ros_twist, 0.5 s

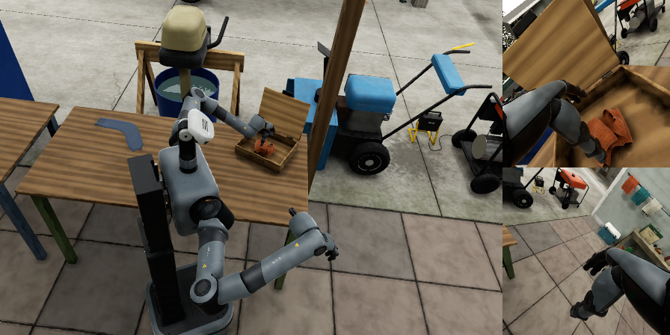R 379 -425 402, -8 2 -100, 98 -16 -9, 73, tips 16 2 124, 28 91 125, 6 91 125, -17 91 121. L 623 459 115, 6 4 -100, -79 -60 -7, 96, tips 17 13 122, 29 -106 123, 6 -107 125, -18 -107 121. Base. Camera -165 -936 1524, 31 62 -72, 92 -38 7

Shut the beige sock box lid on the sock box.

right_twist: {linear: {x: 0.000, y: 0.000, z: 0.000}, angular: {x: 0.00, y: 0.00, z: 0.00}}
right_gripper: {position: 0.073}
right_thumb: {thumb_x: 0.000, thumb_y: 0.000, thumb_z: 0.000}
right_index: {index_x: 0.000, index_y: 0.000, index_z: 0.000}
right_middle: {middle_x: 0.000, middle_y: 0.000, middle_z: 0.000}
right_ring: {ring_x: 0.000, ring_y: 0.000, ring_z: 0.000}
left_twist: {linear: {x: 0.006, y: -0.002, z: 0.106}, angular: {x: 0.04, y: -0.03, z: 0.00}}
left_gripper: {position: 0.096}
left_thumb: {thumb_x: 0.000, thumb_y: 0.000, thumb_z: 0.000}
left_index: {index_x: 0.000, index_y: 0.000, index_z: 0.000}
left_middle: {middle_x: 0.000, middle_y: 0.000, middle_z: 0.000}
left_ring: {ring_x: 0.000, ring_y: 0.000, ring_z: 0.000}
cmd_vel: {linear: {x: 0.000, y: 0.000}, angular: {z: 0.000}}
